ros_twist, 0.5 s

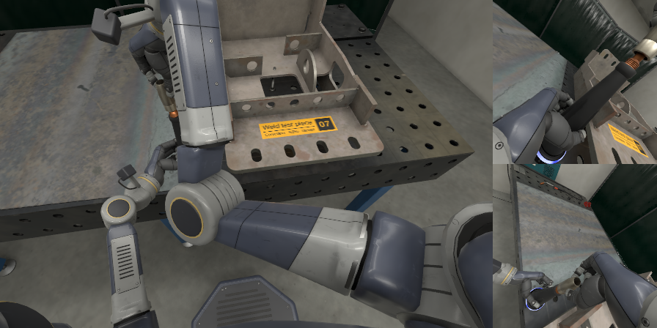R 503 98 351, -1 -2 -100, 71 70 -2, 10, tips 15 30 124, 15 65 125, 6 45 63, -10 43 56, -22 42 51. L 500 84 139, 33 -92 -22, -94 -34 0, 39, tips 15 -20 124, 21 -72 125, 4 -76 125, -12 -79 121, -27 -87 110. Head -9 56. Camera 104 -9 641, 55 -9 -83, -15 -99 0

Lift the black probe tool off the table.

right_twist: {linear: {x: -0.001, y: -0.001, z: -0.017}, angular: {x: 0.00, y: 0.00, z: 0.00}}
right_gripper: {position: 0.000}
right_thumb: {thumb_x: 0.000, thumb_y: 0.000, thumb_z: 0.000}
right_index: {index_x: 0.000, index_y: 0.000, index_z: 0.000}
right_middle: {middle_x: 0.000, middle_y: 0.000, middle_z: 0.000}
right_ring: {ring_x: 0.000, ring_y: 0.000, ring_z: 0.000}
right_little: {little_x: 0.000, little_y: 0.000, little_z: 0.000}
left_twist: {linear: {x: 0.000, y: 0.000, z: 0.000}, angular: {x: 0.00, y: 0.00, z: 0.00}}
left_gripper: {position: 0.024}
left_thumb: {thumb_x: 0.000, thumb_y: 0.000, thumb_z: 0.000}
left_index: {index_x: 0.000, index_y: 0.000, index_z: 0.000}
left_middle: {middle_x: 0.000, middle_y: 0.000, middle_z: 0.000}
left_ring: {ring_x: 0.000, ring_y: 0.000, ring_z: 0.000}
left_little: {little_x: 0.000, little_y: 0.000, little_z: 0.000}
head: {pan: 0.00, tilt: 0.00}
